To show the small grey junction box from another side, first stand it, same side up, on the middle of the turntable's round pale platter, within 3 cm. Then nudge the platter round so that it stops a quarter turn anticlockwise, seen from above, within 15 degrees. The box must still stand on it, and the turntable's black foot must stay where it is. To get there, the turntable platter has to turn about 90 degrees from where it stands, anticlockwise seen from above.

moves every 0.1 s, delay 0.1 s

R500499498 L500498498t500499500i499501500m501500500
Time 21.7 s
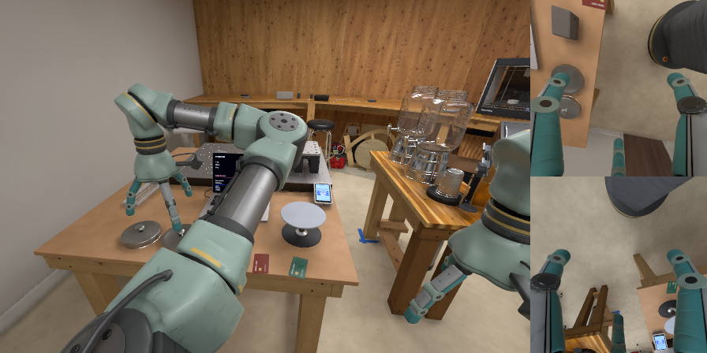C526 R573583305499600500439500579142t500418647i571541647m429541647e604534243 L438579365500600500561500421142t500582647i571459647m429459647e505533352

L502501502501500500500t500497501i496502502m504502502
L506504508502499499500t500489504i486508505m514508505
L512510518504498498500t500496501i495503502m505503502
L518516527506496497500t500490502i487508503m513508503
L524522535508495496500t500485503i479512503m521512503
L528527542509494495500t500502499i503498499m497499499
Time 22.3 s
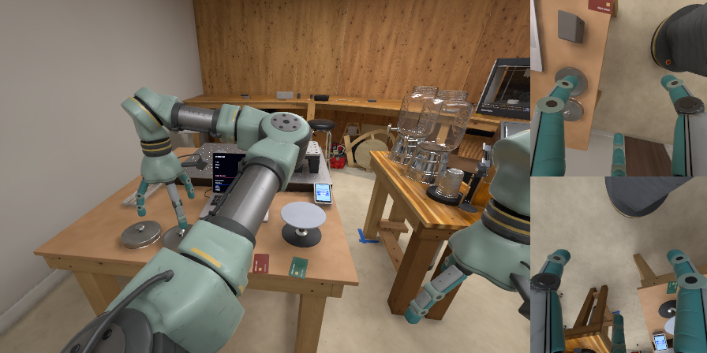C526 R573583305499600500439500579142t500418647i571541647m429541647e604534243 L441582370501600503562501422128t500574649i561465650m438464650e507533352

L530530545510494495500t500510496i513492495m487493495
L531533547511494494500
L531534547511494494500i509495496
L531536546511494494500
L530538545511493495500
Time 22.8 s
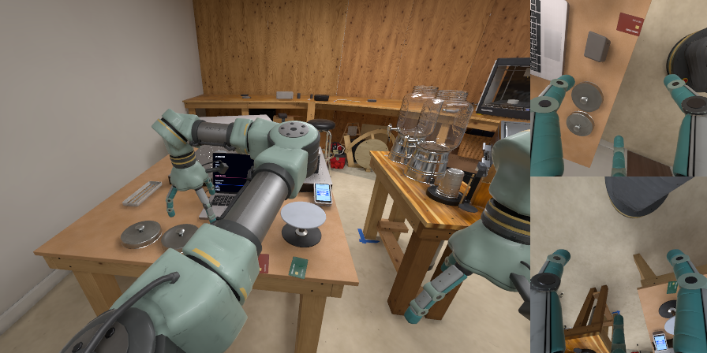C526 R573583305499600500439500579142t500418647i571541647m429541647e604534243 L452594388507599516569507428138t500578646i567461647m433462647e511537351

L529540544511493495500
L528542543511493495500
L526545540511494494500
L522546535511494494500
L517545528510495495500e504537502
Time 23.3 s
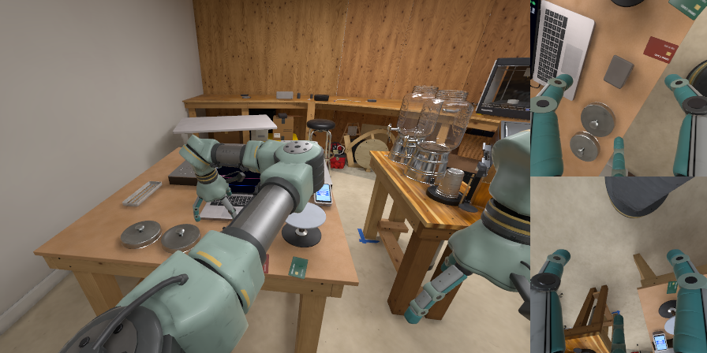C526 R573583305499600500439500579142t500418647i571541647m429541647e604534243 L463610406512595530575511435140t500579646i568461647m432461646e515547351

L512538520508495496500e502534502
L507530513506497497500
L504520507504498498500
hold
hold
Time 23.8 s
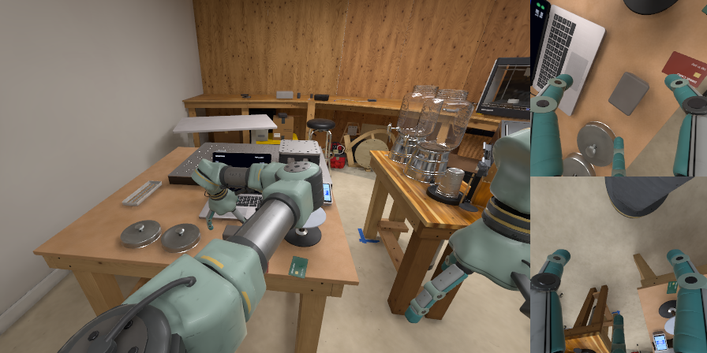C526 R574582302499600500440500580142t500418647i571541647m429541647e603533239 L470624413515591539578513439140t500579646i568461647m432461646e517557350

hold
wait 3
L500498498
L500496497
hold
hold
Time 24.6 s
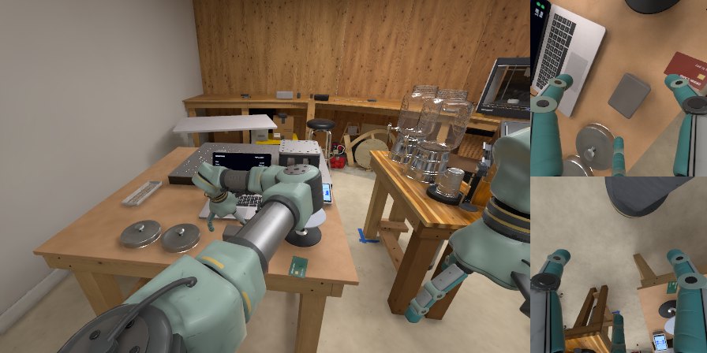C526 R574582302499600500440500580142t500418647i571541647m429541647e603533239 L471625414515590540579513440140t500579646i568461647m432461646e517558350

hold
hold
L500505498500499500500t500493500i496502500m504502500
L500513498t500485500i490506500m511506500
L501526500500498500500i490506500m511506500
L502535503i490506500m510506500
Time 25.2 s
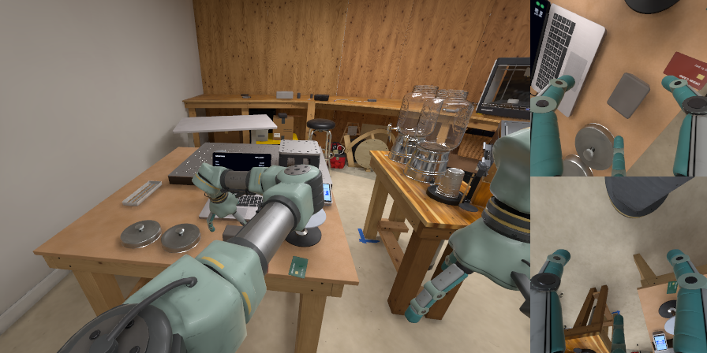C526 R574582302499600500440500580142t500418647i571541647m429541647e603533239 L471625414515590540579513440134t500575646i565462647m435463647e517559350

L502540505501498500500t500496500i490506500m510506500
L502540507501498500500t500497500i490506500m511506500
L502533505t500496500i490506500m511506500
L502524504t500494500i490506500m511506500
L501514502500499500500t500492500i490506500m510506500
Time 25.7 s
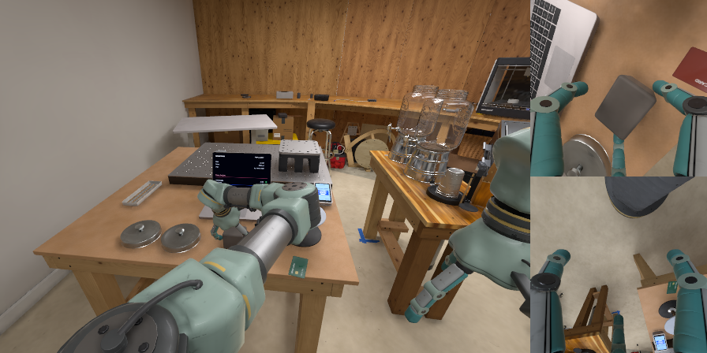C526 R574582302499600500440500580142t500418647i571541647m429541647e603533239 L471640416514590541580514442097t500561646i548473647m453473647e516569350

Lt500491500i490506500m498499500
Lt500503500i490506500
L500501499i489506500
Li489506500
Li489506500
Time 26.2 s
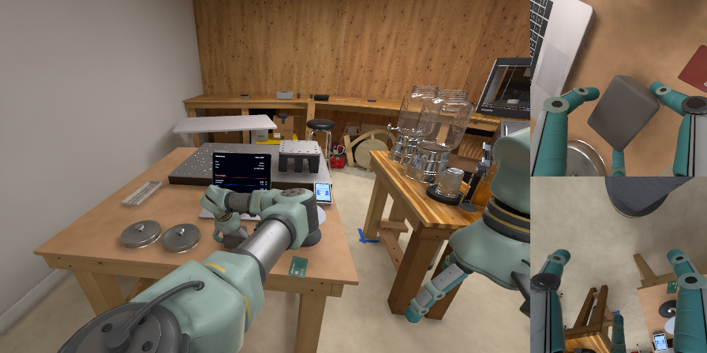C526 R574582302499600500440500580142t500418647i571541647m429541647e603533239 L472644417514590541581513443084t500559646i533481647m455473647e516572350

Li489506500
Lt500495500i497502499m501501500
Lt500489500i495503497m509505499
Lt500483499i490506494m516509498
Lt500482499i485509493m520512497
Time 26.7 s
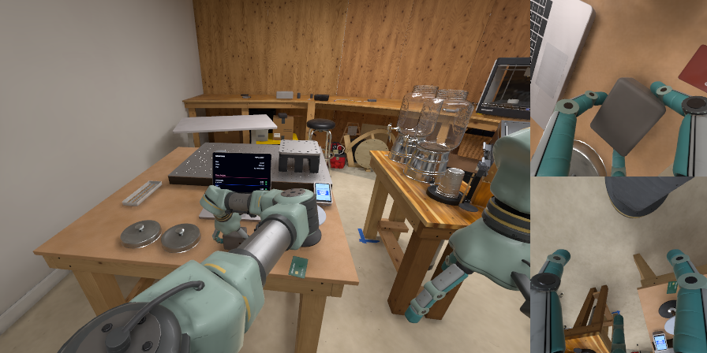C526 R574582302499600500440500580142t500418647i571541647m429541647e603533239 L472644416514590541581513443073t500557646i522487646m455474646e516572350

Lt500485499
L500496499m518513497
L500489499i486508494
L500479499
L502464499500501500500
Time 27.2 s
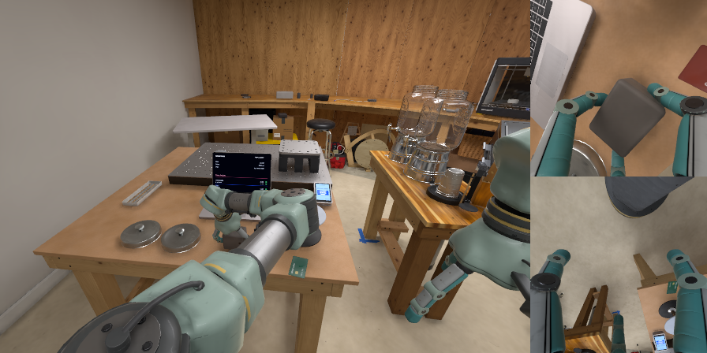C526 R574582302499600500440500580142t500418647i571541647m429541647e603533239 L472644416514590541581513443069t500554646i521488645m458473646e516572350

L505452500500502500500
L513441501500503500500
L521437503
L533439506500503500500
L544446509
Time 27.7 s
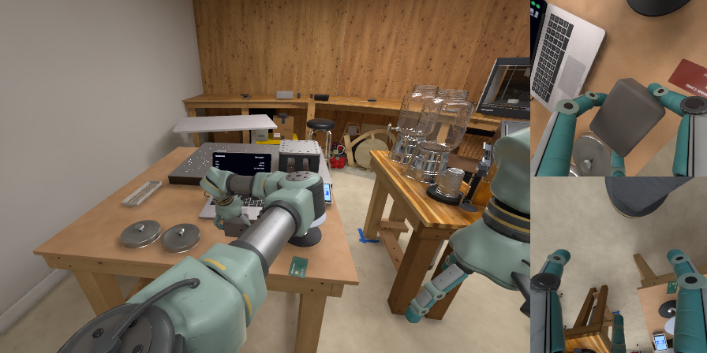C526 R574582302499600500440500580142t500418647i571541647m429541647e603533239 L475627417515590540579514441069t500554646i521488645m458473646e519560349

L555457512500503500500i487507494m517514497
L563468513500503500500
L567480514500503500500
L569488515500503500500
L570494515501503500500
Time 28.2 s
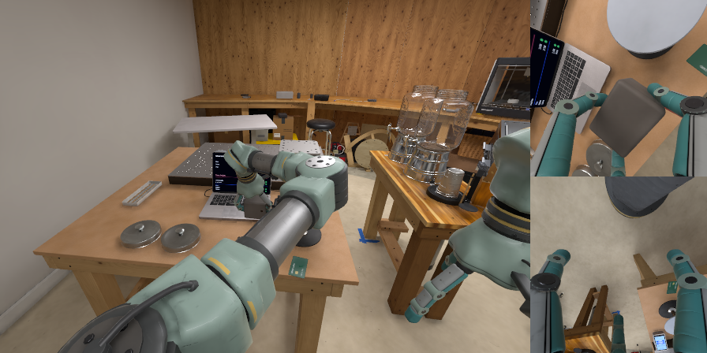C526 R574582302499600500440500580142t500418647i571541647m429541647e603533239 L493612421516590540578513438069t500554646i520487645m457474646e527550342

L571496515501503500500
L572498515501503500500
L570500515
L564506513500503500500
L554511510
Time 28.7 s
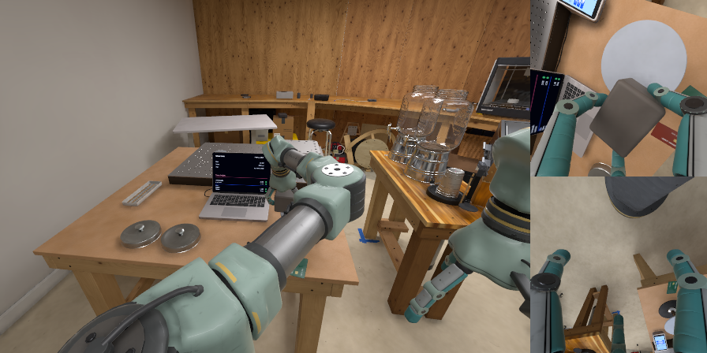C526 R573582302499600500440500580142t500418647i571541647m429541647e603533239 L520611428517590539575514435069t500554646i520487645m457474646e532553337

L537515506i488506495m518513496
L522516503501501499500
L511512501501501499500
L504506499
hold
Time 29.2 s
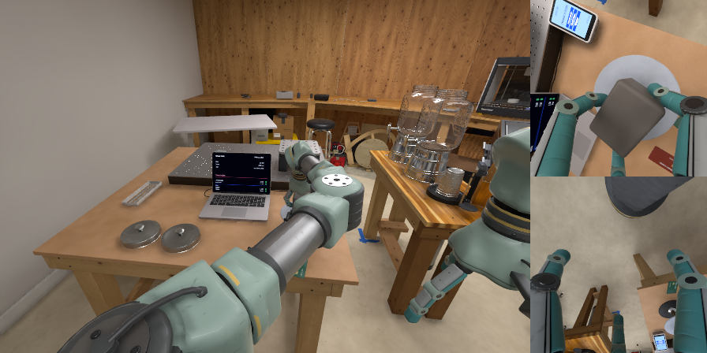C527 R576586303499600500439500580142t500418647i571541647m429541647e605538240 L538621432518590539574514435069t500554646i520487645m457474646e534563339

L500498498
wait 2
L500498499
L499499500499500500500
L499501501
L499502501498500501500
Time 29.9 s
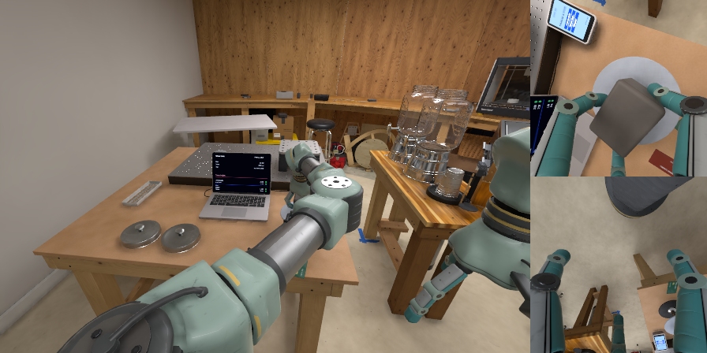C527 R576586303499600500439500580142t500418647i571541647m429541647e605538240 L539622433518590539574514434069t500554646i520487645m457474646e534563339

L499502501
L499502500
L499503499499500501500
L499503499
L499504498
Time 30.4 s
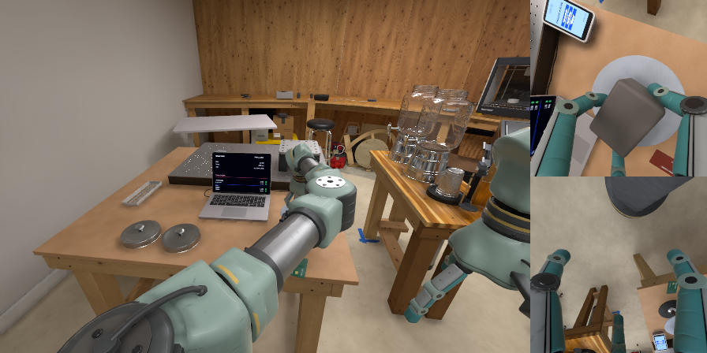C526 R573582302499600500440500580142t500418647i571541647m429541647e603533239 L538619433518591537573513433069t500554646i520487645m457474646e530560340

L499504498
L499498498
hold
hold
Li488505496
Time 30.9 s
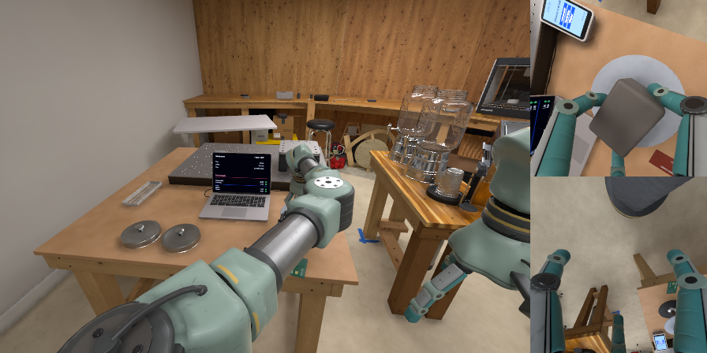C527 R576586304499600500439500580142t500418647i571541647m429541647e605538241 L539624434517591537574513434069t500554646i521487645m458473646e531565342

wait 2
Lt500491499i492503497m512509498
Lt500498500i498501499m503502500
L499498497500500499500t500501500i501500500m499500500
L499498496t500502500i502499500m498499500
L499498495500500498500t500503500i503498500m497499500
L499498494500501497500t500505500i506496500m496498500
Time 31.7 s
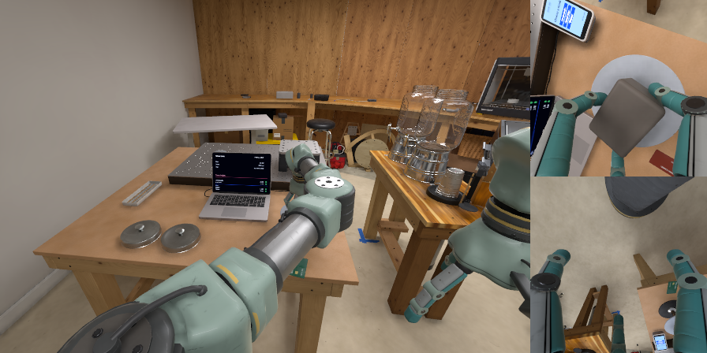C527 R576586303499600500439500580142t500418647i571541647m429541647e605538240 L539624434517591537574513434073t500556646i522486646m456472646e531565341

L499498493500501496500t500513500i521488500m488495500
L499497492500501495500t500520500i534481501m482491500
L499497491500501494500t500519500i535481500m481491500
L499496491499501494500t500510501m489495500
L499496491499501494500t500502500i512494499m497499500
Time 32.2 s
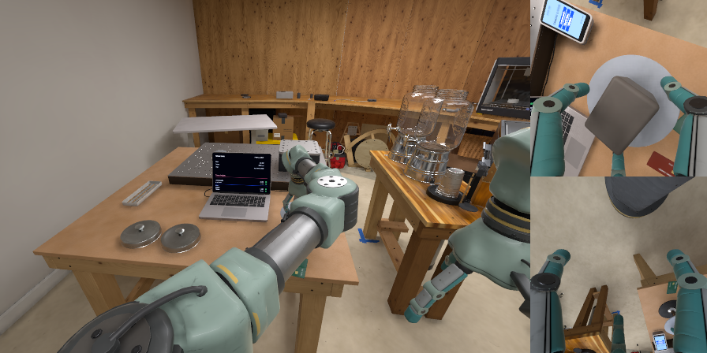C527 R576586303499600500439500580142t500418647i571541647m429541647e605538240 L538624432522590536574509433123t500576646i553469648m438464647e533563340

L499498493t500497500
L499501495t500496500
L500503497t500497500
L500504498
L500505498
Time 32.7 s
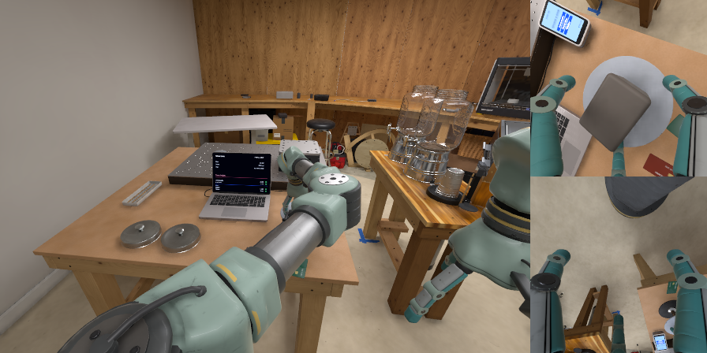C526 R573582302499600500440500580142t500418647i571541647m429541647e603533239 L538620429528589535573504432134t500576647i565463647m435462647e532558339

L499498498
hold
Lm499502500
hold
hold
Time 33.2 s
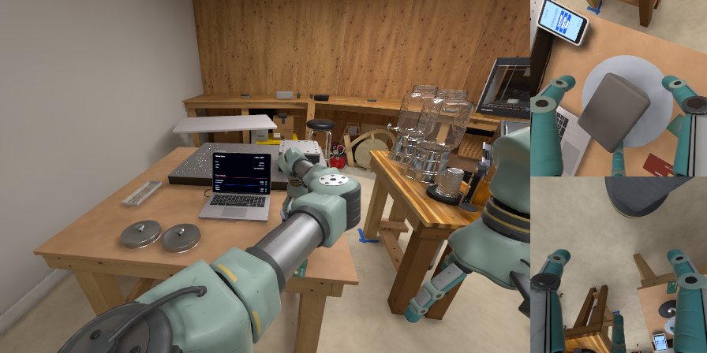C527 R576586304499600500439500580142t500418647i571541647m429541647e605538241 L538624430527590535573505432133t500575647i565463647m436462647e533563340

Lm499501500
hold
L500499498500497499500
L500500498500493497500
L500499498499488496500
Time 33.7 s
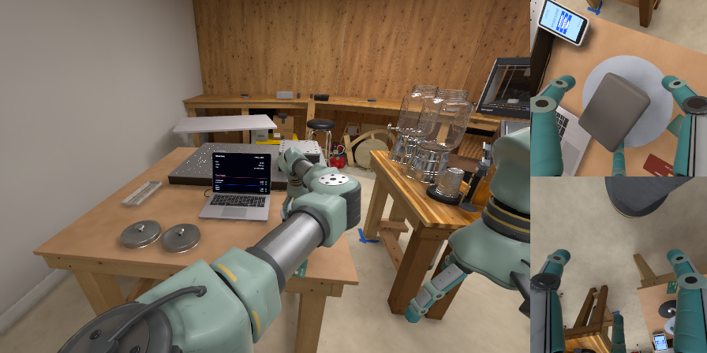C527 R576586303499600500439500580142t500418647i571541647m429541647e605538241 L538624430527590535574504432133t500575647i565463647m435463647e534562339

L500498498498483494500
L500497498497479492500
L500497498497477491500
L499497498497475490500
L499497498497475490500
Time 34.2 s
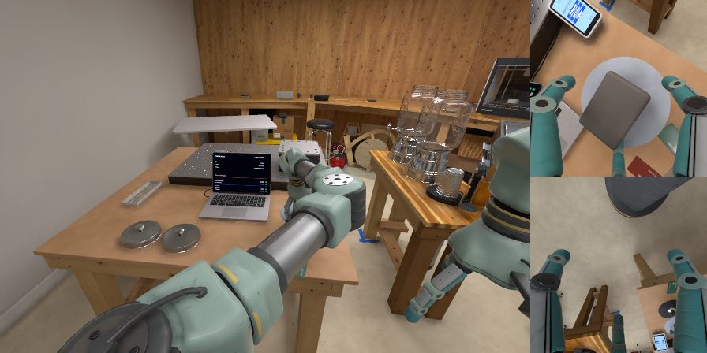C526 R573582302499600500440500580142t500418647i571541647m429541647e603533239 L537619429526589538586497449133t500575647i565463647m435463647e533557337

L500498498497474490500
L500498498497474491500
L500499498497474491500m499500500
L500499498497474491500
L500499499497475491500
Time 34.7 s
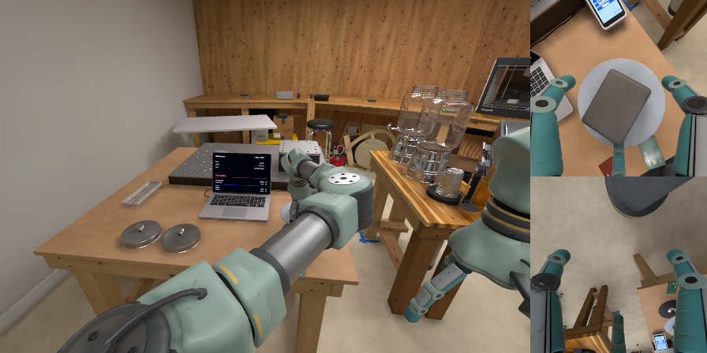C526 R573582302499600500440500580142t500418647i571541647m429541647e603533239 L537618429522588542597485480133t500575647i565463647m436463647e536556335

L500499499497475490500
L500500499497475491500
L501500498497474491500
L501500498497474491500m499499500
L501501499498474491500
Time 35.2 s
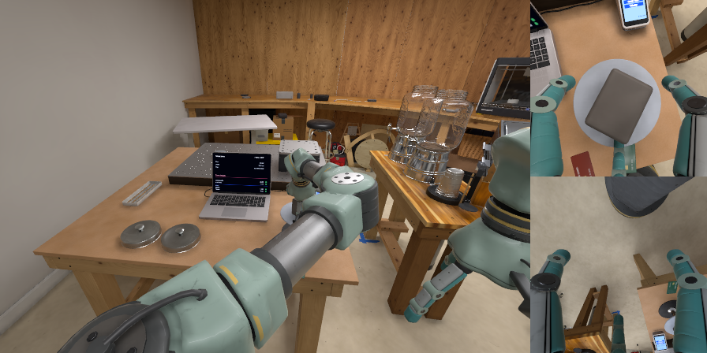C527 R576586304499600500439500580142t500418647i571541647m429541647e605538241 L538622430518588545595473515133t500575647i565463647m436464647e539559334

L500501499498474491500m498498499
L500502499497475491500
L500502499497476492500m497498499
L500502499497478493500
L500502499498482494500m496497499
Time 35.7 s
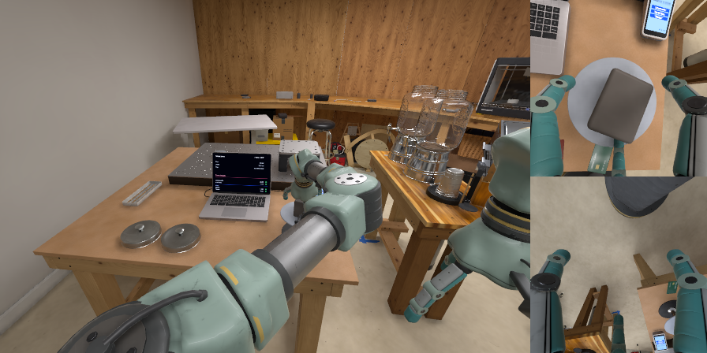C527 R576586304499600500439500580142t500418647i571541647m429541647e605538241 L538623430513588546581464546132t500575647i565463647m437464647e539559334

L500501499499486496500
L500501499500491497500
hold
Lm496496499
hold
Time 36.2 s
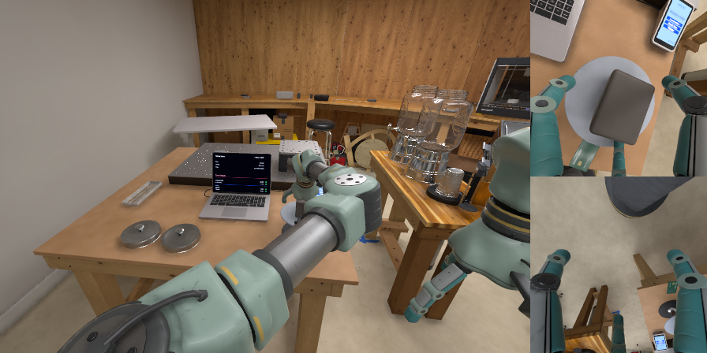C527 R576586304499600500439500580142t500418647i571541647m429541647e605538241 L538623430510588546570461560133t500575647i565463647m436464647e539559333

hold
L499495498t500506500i505497500m491493498
L499488498t500507500i506496500m488491497
L500475498t500506500m488491497
L500461498m496497499
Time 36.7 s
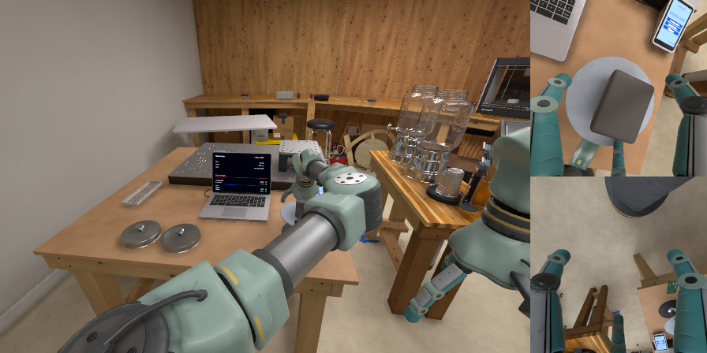C527 R576586304499600500439500580142t500418647i571541647m429541647e605538241 L538622430510589545569461561142t500581647i570460647m426457645e539559333

L499446494m503503502
L495439488m506504502
L490441475m504503502
L484449462e512459472
L479462449e518464462
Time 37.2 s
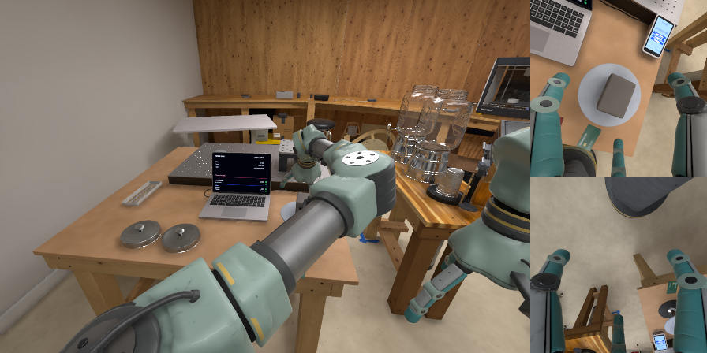C527 R576586303499600500439500580142t500418647i571541647m429541647e605538240 L537603426510588546569461561142t500582647i571459647m428458647e540548330

L476473441
L476481441
L478486446
L482490457
L487493468
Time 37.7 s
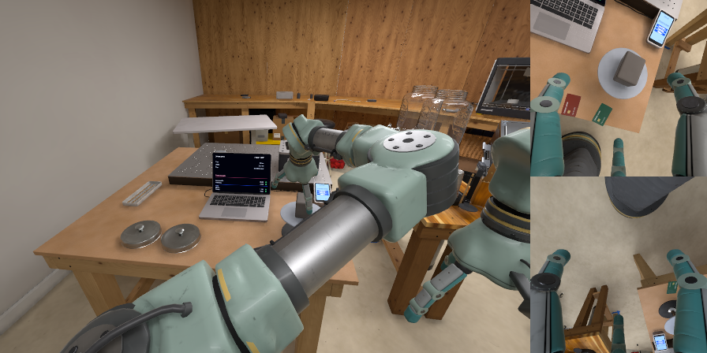C527 R576586304499600500439500580142t500418647i571541647m429541647e605538241 L528594406510588547569460561142t500582647i571459647m429458647e547535315

L492496480
hold
hold
hold
hold
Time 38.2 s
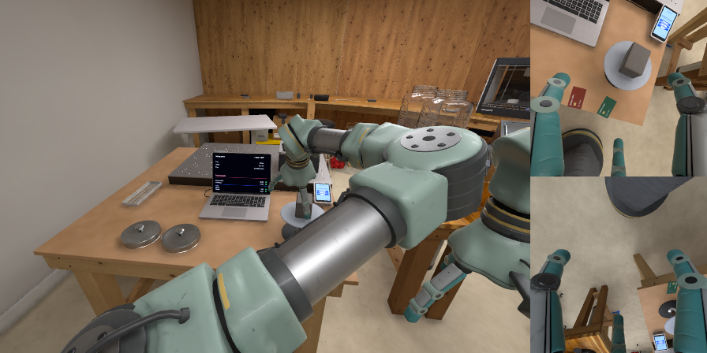C527 R576586304499600500439500580142t500418647i571541647m429541647e605538241 L526593400510588546569461561142t500582647i571459647m429458647e549533309

hold
hold
hold
hold
hold
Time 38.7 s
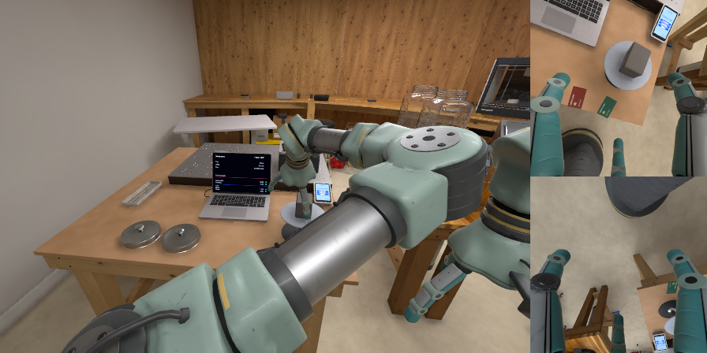C527 R576586304499600500439500580142t500418647i571541647m429541647e605538241 L526593400509588546569461561142t500582647i571459647m429458647e549533309

hold
hold
hold
hold
hold
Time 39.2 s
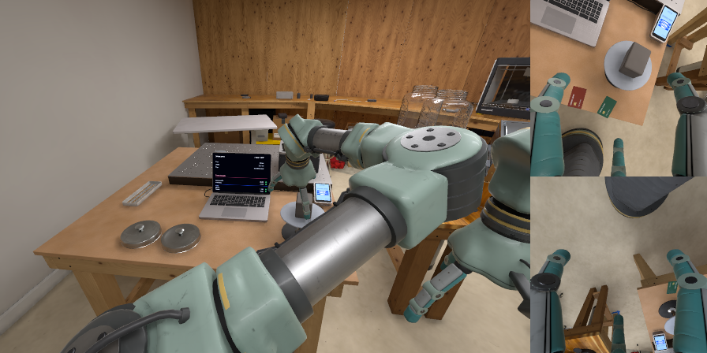C527 R576586304499600500439500580142t500418647i571541647m429541647e605538241 L526593400509588546569461561142t500582647i571459647m429458647e549533309

done
